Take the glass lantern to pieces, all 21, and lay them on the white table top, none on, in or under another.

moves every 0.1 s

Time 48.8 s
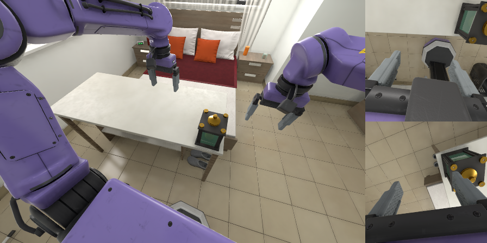C550 R568581320500600500408500539094e600519242 L481578365500600500592500461094e435509296

hold
B505500502
B516500506
B531500512
B544501517
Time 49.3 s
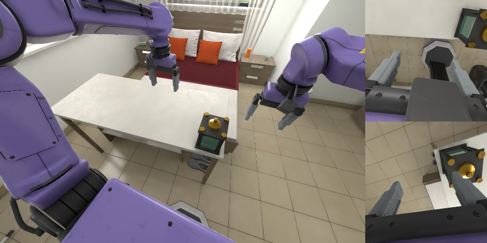C550 R568581320500600501408500539094e599519241 L481578366500600501592500461094e435509296

B553501521
B556501521
B554501520
B546501518
B534500513
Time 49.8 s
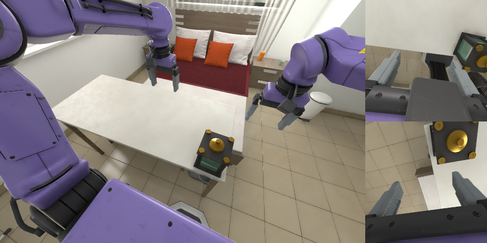C550 R568582319500600500408500539094e599519239 L480579365500600500592500461094e434509293

B519500506
hold
hold
hold
hold
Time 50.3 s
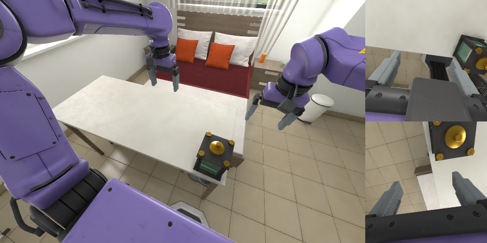C550 R568581320500600501408500539094e600519243 L481578366500600500592500461094e436509297

hold
hold
hold
hold
R500501496500501502500 L501500497
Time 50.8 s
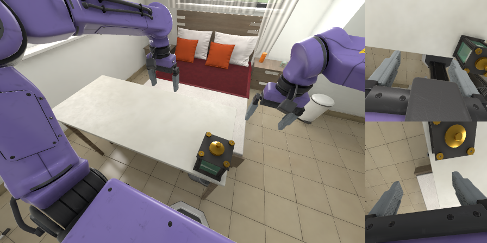C550 R568581320500600500408500539094e600519242 L481578365500600500592500461094e435509296

R500505496499503504500 L504502496500500500497
R501510493498506507500 L509504494
R501513490497509511500 L513506490
R502514487497511513500 L516507487
R503515486497511515500 L517507485500500500495
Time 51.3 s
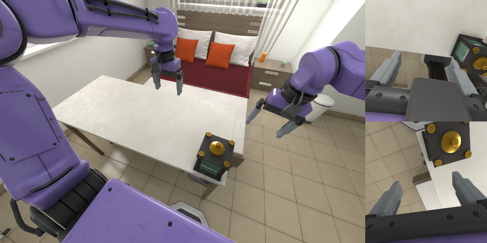C550 R569586315485599498414488550094e606523239 L485581361500600500592500461086e437508295

R503514485496511515500 L518508484
R503514486496512515500 L518508485
R502513487496512515500 L517509485
R502512489496512515500 L517509485500500500496
R501513488496512516500 L517510485500501500500
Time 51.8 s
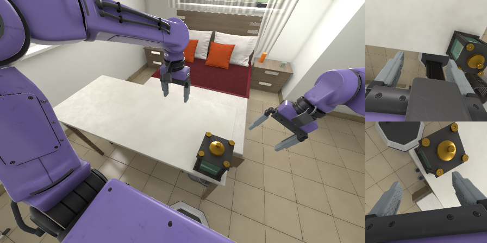C550 R570592310464593497428475564094e616532233 L492584355500600500592500461082e441507293

R501513488496512515500 L517510485500501500497
R501513488496512515500 L517510485
R500512489496512515500 L518508485
R500512489497512515500 L518508486
R501512489497512515500 L517508486500500499495
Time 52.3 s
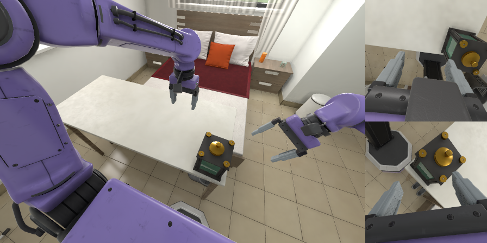C550 R570598304441581501451463579094e624542225 L501589348499600500592501460074e446506292

R503511490497512515500 L517508486e506500499
R503511490496512516500 L516508485
R503511491496512515500 L516509485
R503511491496511515500 L517509485500501500496
R503511491496512515500 L518508486
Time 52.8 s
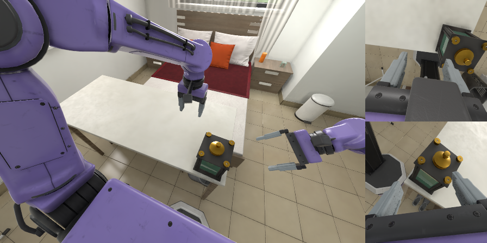C550 R572603300425565510476459588094e629553215 L509593342500600500592500460070e450505291

R503511490496512515500 L518508486500500500497
R502511490497512515500 L517508486
R503510491497512515500 L517508486
R503510491497512515500 L517509486
R503510490496512515500 L517509487500501500495
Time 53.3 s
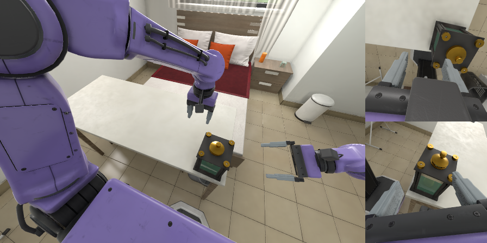C550 R573607297415548521500461592094e630564204 L516596336500600500592500460067e456506290

R503511490496512516500 L518509487
R503511490496511516500 L518509487
R504511490497511515500 L518509486
R505512490496512515500 L517508485500500499496
R505512491496512515500 L517508485
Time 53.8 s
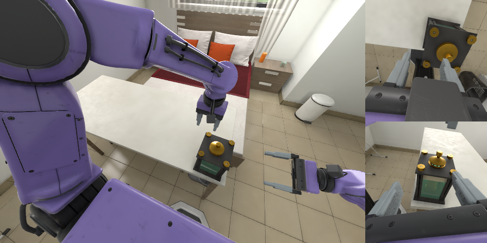C550 R575613292411527536529472591094e628574192 L525601329500600500591500459058e462507288

R505512492496512515500 L517508485500500499497
R505512492497512515500 L517508486
R505513490496512515500 L517507486
R506514489496512515500 L516508485
R507514488496512515500e485519477 L516508485500501500496
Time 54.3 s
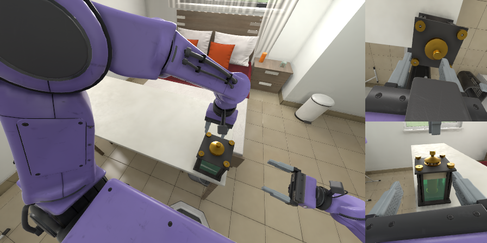C550 R577619287415509552551486585094e623581182 L533604323500600500591500459051e468508287

R507514488497511514500e482523476 L517509486e512505501
R506513489497510513500e480525477 L517508488e510506505
R505511492498508510500e483521482 L513506490e507505505
R503508495498506507500e487515488 L508504494
R501504498499503504500e492509492
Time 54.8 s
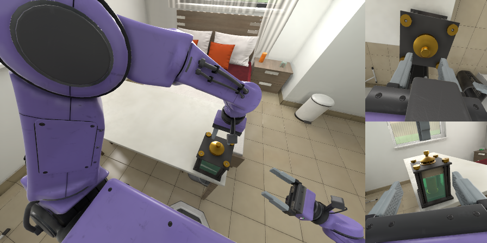C550 R580624283422497563563499578094e616591173 L539607318500600500591500459051e473510288

R500502499
L500500500
hold
hold
L499503499500500500497
L498508499500500500494e500502506
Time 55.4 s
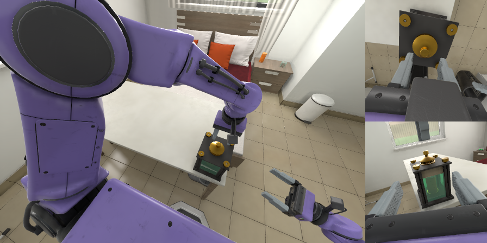C550 R580624283422496563563500578094e615592172 L539608318500600500591500459048e473510288

L498516499e502505509
L498522499499500500496e506507509
L498526499e509507506
L498525499e510507505
L499520500e508506504
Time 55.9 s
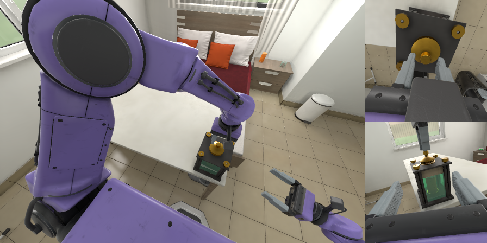C550 R580624283422497563563500578094e615592172 L538617317500600499591500459041e476513291

L500514500e506505504
hold
L500503500
hold
hold
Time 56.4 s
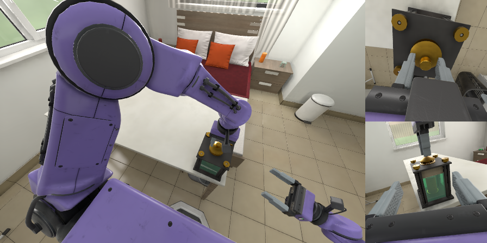C550 R580624283422496563563500578094e615592173 L538621317500600499591500459041e477514292

hold
L500501502501500500487
L500502503
L500502503
hold
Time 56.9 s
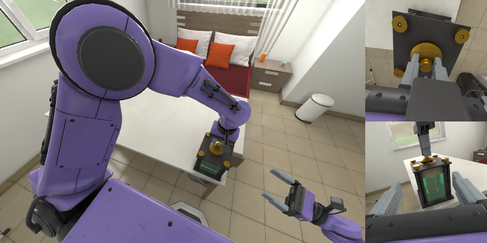C550 R580624283422497563563500578094e615592173 L538621318500600500591500459028e478514292

hold
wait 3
L500500500500499500494
hold
L500500500500500500494
hold
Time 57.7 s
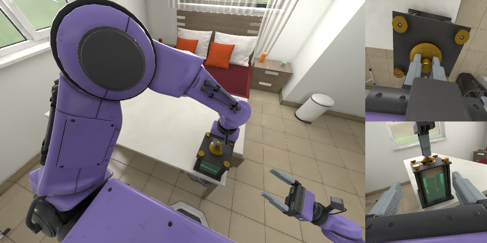C550 R580624283422496563563500578094e615592173 L538622318500600500591500459021e478514292

hold
L500500500500500500494
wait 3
L499499500
L499498500
L499495500
L499494500
L499492501
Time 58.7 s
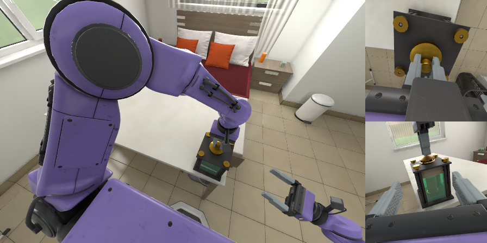C550 R580624283422496563563500578094e615592173 L538620318500600500591500459021e477514292

L499493501
L499493501
L500494500
L501495500
L501496500
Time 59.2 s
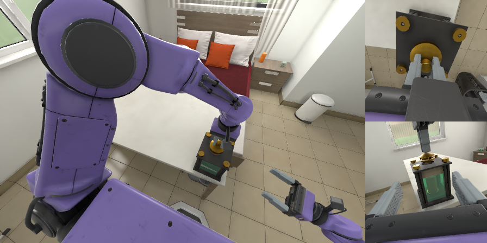C550 R580624283422496563563500578094e615592173 L538618319500600500591500459021e476513291

hold
hold
hold
L500493499
L498487500
L486481503
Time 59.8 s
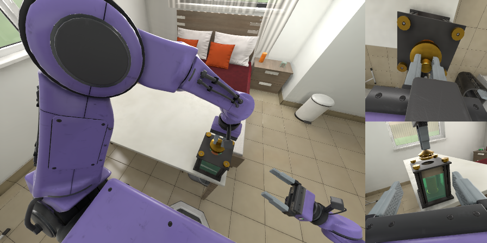C550 R580625283422496563563500578094e615592172 L538615319500600500591500459021e475512290

L472481508
L458486515
L450493520
L444500522
L442504522e461495507
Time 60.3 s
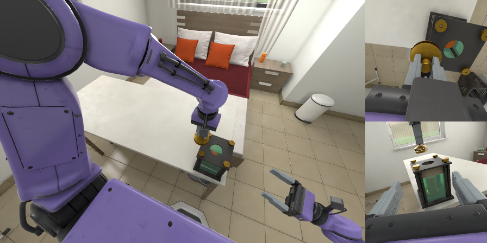C550 R580624283422497563563500578094e615592172 L518611326501600500591499459021e460507290

L441506523e461497507
L441507523e462499506
L442509522e465501505
L443513520e468503505
L445515521e470505506
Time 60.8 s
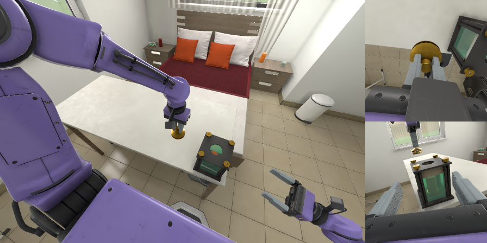C550 R580624283422497563563500578094e615592172 L494614335501600500591499459021e443507293

L445515523e472506507
L444514524e471507507
L443513524e470508506
L441514523e469510505
L440515523e470512505
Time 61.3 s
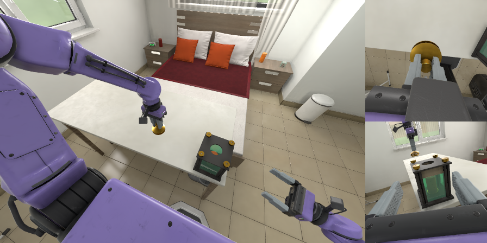C550 R580624283422497563563500578094e615592172 L469621345501600500591499459021e429510296

L440516523e470513505
L440515523e471515505
L441515523e472516505
L441514524e473517505
L443514524e474518506
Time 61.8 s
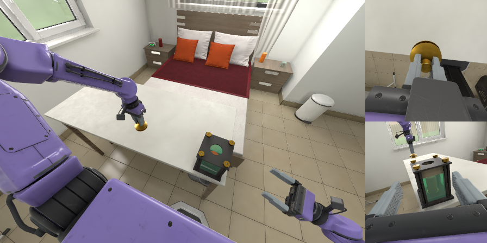C550 R580624283422497563563500578094e615592172 L443628355501600500591499459021e415517298

L444514523e476519506
L444514523e483517507
L443513523e487516508
L442512522e491515509
L442511521e491516509
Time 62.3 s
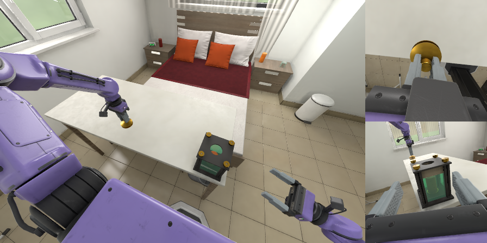C550 R580624283422497563563500578094e615592172 L418634365501600500591499459021e406525302

L442512521e487521509
L443513521e483526509
L442514521e480531509
L442514522e481534509
L445517521e483538510
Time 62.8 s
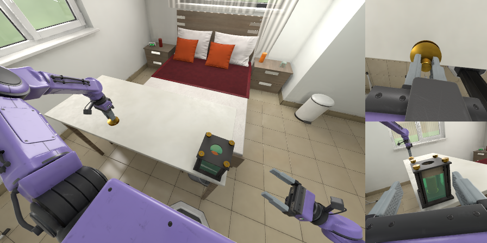C550 R580624283422497563563500578094e615592172 L390641375501600500591499459021e399538306

L449522519
L462532514
L476539508
L489537504
L496527503
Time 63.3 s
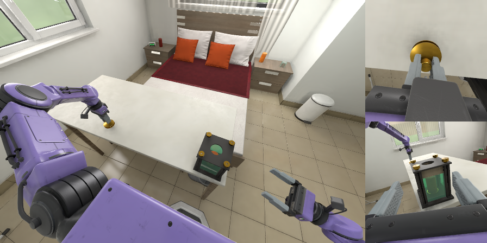C550 R580624283423497563563500578094e615592172 L377656380501600500591499459021e395554311

L499514502
hold
hold
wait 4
L501499501
hold
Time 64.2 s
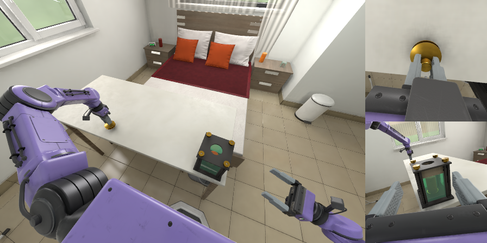C550 R580624283422497563563500578094e615592172 L377659380500600500591500459021e395557312

hold
L500499500
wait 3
L500500500
L500501500
L500502500
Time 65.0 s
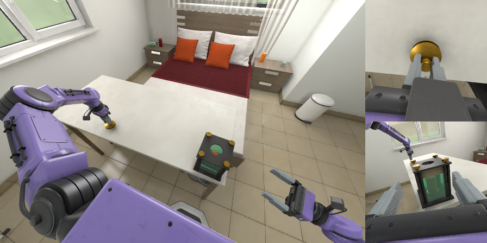C550 R580624283422497563563500578094e615592172 L377659380500600500591500459021e395557313

L500503501
L500503501
L500503501
L500503501
L500503501
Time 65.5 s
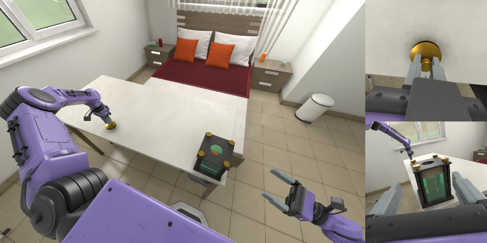C550 R580624283422497563563500578094e615592172 L377661381500600500591500459021e396559313

L501503501
L501503501
L501503500
L501503500
L500502500
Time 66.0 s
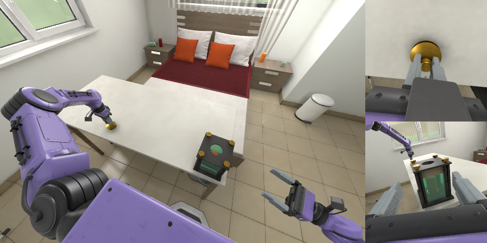C550 R580624283422497563563500578094e615592172 L377662381500600500591500459021e396560314

L500499500
hold
hold
L500499499
hold
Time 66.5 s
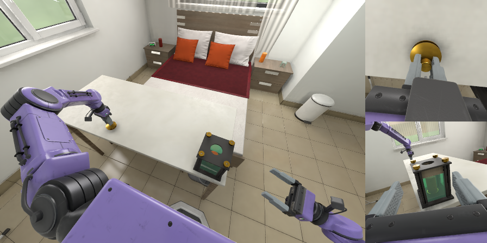C550 R580624283422497563563500578094e615592172 L377662381500600500591500459021e396560314

hold
L500500500500500500525
hold
hold
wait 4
L501493499
